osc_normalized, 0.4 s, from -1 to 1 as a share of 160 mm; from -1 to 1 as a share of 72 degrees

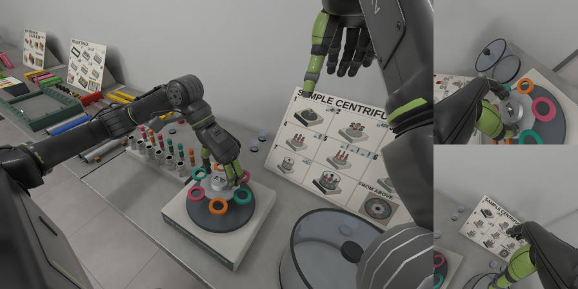R 521 -212 421, 0 0 -100, 100 0 0, 96, tips 15 -12 123, 21 106 124, 4 106 125, -13 107 122, -28 104 102. L 427 -66 162, 2 0 -100, -3 100 0, 58, tips 16 -9 125, 24 -82 126, 7 -83 126, -10 -41 58, -22 -41 52. Base. Camera 164 -307 550, 57 54 -62, 67 -74 -3

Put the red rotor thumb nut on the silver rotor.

[-0.001, -0.002, 0.000, 0.000, 0.000, 0.000, -1.00, 0.000, 0.000, 0.000, 0.000, 0.000, 0.000, 0.000, 0.000, 0.000, 0.000, 0.000, 0.000, 0.000, 0.000, 0.000, 0.066, 0.120, 0.280, 0.004, 0.016, 0.074, -0.21, 0.000, -0.011, 0.000, -0.001, 0.015, 0.000, 0.001, 0.015, 0.000, 0.000, -0.005, 0.021, 0.000, 0.009, 0.024, 0.000, 0.000, 0.000]
